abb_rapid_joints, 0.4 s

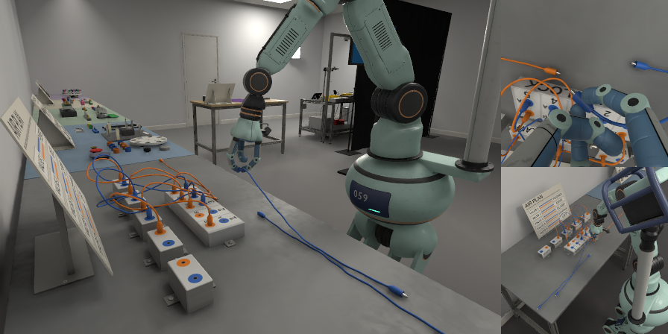R joints 22 22 115 6 25 -100, 437 -184 122, 18 -8 -98, 29 96 -2, 18, tips 0 29 103, 11 -1 142, -11 -3 142. Torso joints 286. Base. Camera 876 538 390, -53 -80 -30, -84 55 1
MoveAbsJ [22.1,21.5,115.3,5.6,25.4,-99.9], vmax, fine, tool0;
g_MoveTo 18.1;
Set_thumb [0.0,28.7,102.5];
Set_index [11.2,-1.2,142.5];
Set_middle [-10.8,-2.5,141.6];
Set_torso [286.0];
Set_base [0.0,0.0,0.0];

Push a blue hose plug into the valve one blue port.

MoveAbsJ [29.1,25.1,110.3,55.9,42.9,-130.0], vmax, fine, tool0;
g_MoveTo 15.1;
Set_thumb [0.0,28.7,103.0];
Set_index [-7.9,-4.0,130.7];
Set_middle [8.1,-3.5,131.2];
Set_base [0.1,0.1,0.0];
